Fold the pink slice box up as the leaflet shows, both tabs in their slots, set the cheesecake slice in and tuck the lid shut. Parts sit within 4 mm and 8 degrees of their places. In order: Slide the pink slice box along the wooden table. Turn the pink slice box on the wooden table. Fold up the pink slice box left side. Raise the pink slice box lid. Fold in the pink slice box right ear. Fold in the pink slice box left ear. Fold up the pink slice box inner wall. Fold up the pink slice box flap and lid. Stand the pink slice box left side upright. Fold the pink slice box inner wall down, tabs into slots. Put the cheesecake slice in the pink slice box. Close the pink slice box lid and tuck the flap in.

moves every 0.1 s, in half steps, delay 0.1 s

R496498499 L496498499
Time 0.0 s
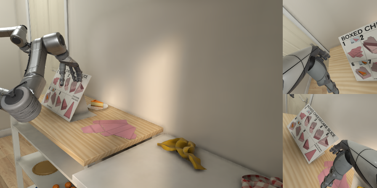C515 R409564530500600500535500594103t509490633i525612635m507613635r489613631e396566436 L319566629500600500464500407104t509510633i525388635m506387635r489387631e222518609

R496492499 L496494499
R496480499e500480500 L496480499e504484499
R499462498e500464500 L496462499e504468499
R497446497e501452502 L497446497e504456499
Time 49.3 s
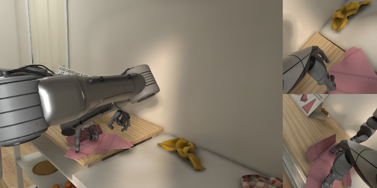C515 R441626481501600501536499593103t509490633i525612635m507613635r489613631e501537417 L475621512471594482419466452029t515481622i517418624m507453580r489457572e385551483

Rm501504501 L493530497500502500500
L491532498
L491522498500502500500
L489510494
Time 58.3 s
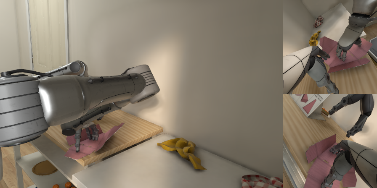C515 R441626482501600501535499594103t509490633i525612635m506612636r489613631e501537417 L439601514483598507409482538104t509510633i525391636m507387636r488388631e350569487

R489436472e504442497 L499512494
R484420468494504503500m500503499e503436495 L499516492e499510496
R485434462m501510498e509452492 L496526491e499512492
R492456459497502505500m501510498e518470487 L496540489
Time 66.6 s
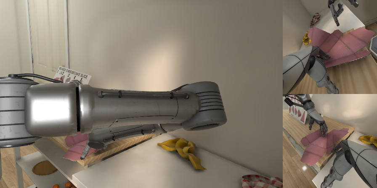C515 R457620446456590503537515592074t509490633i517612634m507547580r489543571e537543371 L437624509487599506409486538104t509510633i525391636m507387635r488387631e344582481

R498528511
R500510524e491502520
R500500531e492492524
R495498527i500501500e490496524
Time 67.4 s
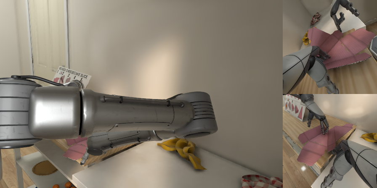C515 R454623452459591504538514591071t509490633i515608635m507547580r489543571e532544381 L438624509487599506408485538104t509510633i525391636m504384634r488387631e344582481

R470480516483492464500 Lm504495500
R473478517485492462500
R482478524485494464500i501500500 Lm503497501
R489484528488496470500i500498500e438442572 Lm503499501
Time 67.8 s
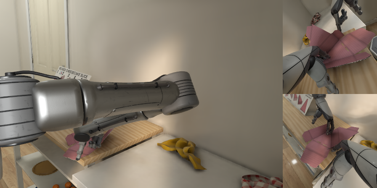C515 R449619456484598491538514592075t509490633i518616633m507547580r489543571e521532399 L437624510487599506408486537104t509510633i525391636m506382634r488387631e344582481

R498490533490496479500i500497501
R506494531494498487500i499496501 Lm503500501
R512496530i499495501 Lm504501501
R513500526i499495501 Lm504502502
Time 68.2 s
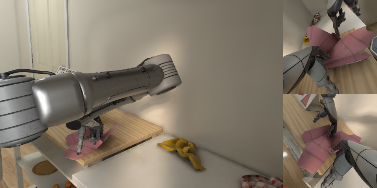C515 R450618462494599486538515591073t509490633i517611634m507547580r489543571e514526406 L438624510487599506408486537104t509510633i525390636m506383634r488387631e344583481

R506496513502498498500i500496501 Lm504503502
R498486498i500497501
R483464485504500499500i500497501 Lm504503502
R469448477506500499500i500497501 Lm504504502
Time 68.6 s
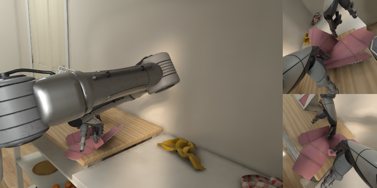C515 R450615463495599487537514592070t509490633i517604636m507547580r489543571e514524406 L438624510487599506408486537104t509510633i525390636m506384635r488387631e344583481

R458454479505500495500i500504500e475468519
R445474488501500492500i500508498e450476540 Lm504505502
R418494499492498481500e407480572
R394504509487496472500i500504499e358484593 Lm502505501
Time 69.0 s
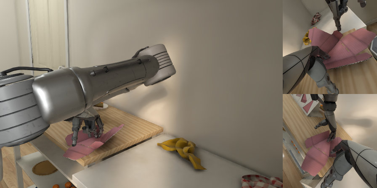C515 R441609460499599489538510592072t509490633i517609635m507547580r489543571e504519414 L438624509487599506408486537104t509510633i525390636m507385635r488387631e344582481

R375506517481494463500 Lm502505501
R371508520479494461500 Lm501505501
R387510517481494465500 Lm501506502
R413516512487496472500
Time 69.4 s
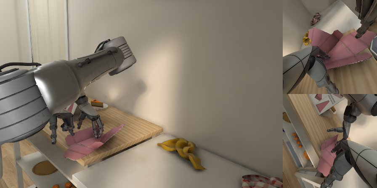C515 R417610464524594476538514592073t509490633i517612634m507547580r489543571e467518431 L438624509487599506408486538104t509510633i525390636m507384634r488387631e345582480

R450528507493498483500 Lm501508502
R482540503e459530508
R502554502e485538505 Lm501509503
R507558503e505554503 Lm501509503
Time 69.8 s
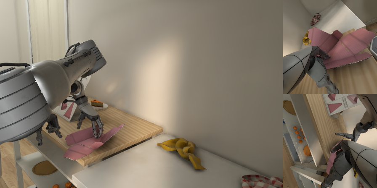C515 R409618465535589472538514591073t509490633i517612634m507547580r489543571e455524433 L438624509487599506409486538104t509510633i525390636m507386634r488387631e345582481

R510540508e514552501 Lm501509503
R515520514e520538500
R522504520e522516498
R524498520e520506498 Lm501510502
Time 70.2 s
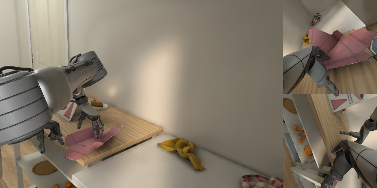C515 R411624468534590472538514591073t509490633i517612634m507547580r489543571e458531433 L438624509487599506409486538104t509510633i525390636m507385635r488387631e345582480

R522496508500500502500
R519490494501500504500
R523488484504502513500
R527484483510502521500 Lm501510502
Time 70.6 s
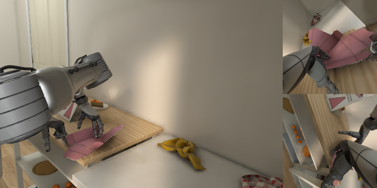C515 R415623469532590472538515591073t509490633i517612634m507547580r489543571e465530432 L438624509487599506409486538104t509510633i525390636m507386635r488387631e345582480

R532482484514504530500
R534482486515506536500i499501500 Lm501511502
R533482494513508536500
R529486505512506532500e585508464
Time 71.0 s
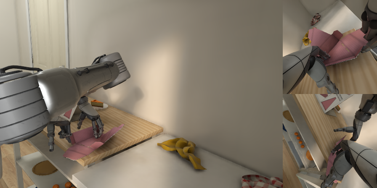C515 R421619466508598482537514592073t509490633i517611635m507547580r489543571e485530426 L438624509487599506409486538104t509510633i525390636m507387635r488387631e345582480

R526488518509504525500
R521492527507502517500 Lm501511503
R516496532i499503499
R510502533i499504499
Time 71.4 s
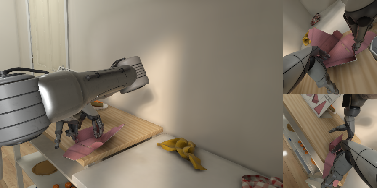C515 R424618471495599487537514592072t509490633i516610635m507547580r489543571e494532422 L438624509487599506409486538104t509510633i525390636m507387635r488387631e345582481

R506502523
R504498509i500504498
R504484489 Lm500511502
R507468472504500499500i500504498
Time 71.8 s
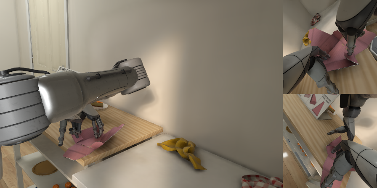C515 R426618474495599487537514592073t509490633i516610635m507547580r489543571e494531421 L438624509488599506409486538104t509510633i525390636m507387636r488387631e345582480

R508454464506500499500i500506498
R506452464i500504499e516464487
R504468477502500498500i501502500 Lm501511502
hold
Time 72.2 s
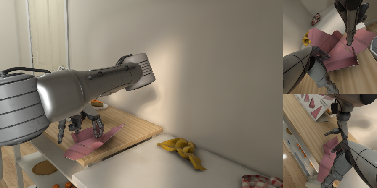C515 R427610468495599490537511592074t509490633i516614634m507547580r489543571e498525419 L438624509488599506409486538104t509510633i525390636m506388635r488387631e345583481

R500496500
hold
hold
R509510480521502490500t501504501i500498501
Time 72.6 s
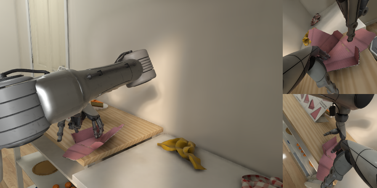C515 R427609468496599490537511592073t509490633i517611635m507547580r489543571e497525419 L438624509487599506409486538104t509510633i525390636m507387635r488387631e345583481

R515520461540502483500t501507501i499495501
R516528452547502481500t501510501i499491501
R516532456545502481500t502510500i500490500e484558513
R514538465540502483500t501510500i500490500e474558515
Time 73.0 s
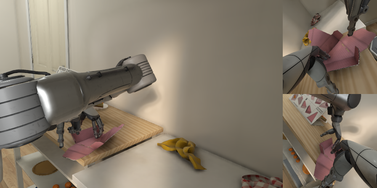C515 R431613461509598519538479590057t510500634i516601636m507547580r489543571e496534420 L438624509487599506409486538104t509510633i525390636m506387635r488387631e345583481

R509540472534502486500t502509497i500491497e474558513
R507544480528502489500t502509494i500490494e474560511
R504548487524500489500t502510491i500490491e473560509
R502558491519500490500t502507493i500493492e472562505
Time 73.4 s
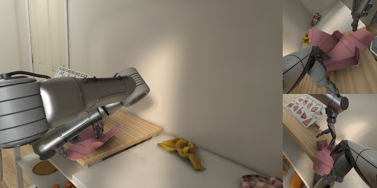C515 R433622458517591539536458583038t513513629i516587630m507547580r489543571e491546423 L438624509487599506409486538104t509510633i525390636m506388635r488387631e345583481

R502560498515500493500t501504495e485570495
R504546509509500496500t501503497i500498497e503562485
R508524519t500502499i500501500e514532487
R513504528t500504502i501494499m500500499r500500499e513498494 Lm501510501
